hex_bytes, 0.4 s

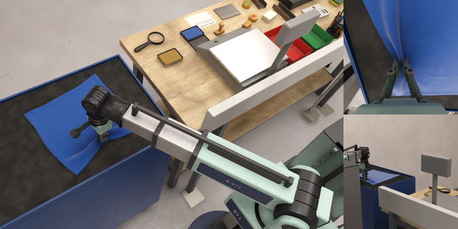R -132 1018 552, 0 100 0, -68 0 73, 7. Base. Camera 1117, 10 83 55, 99 -12 0

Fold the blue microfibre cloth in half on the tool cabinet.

8018228087FE7F2800F08800800800
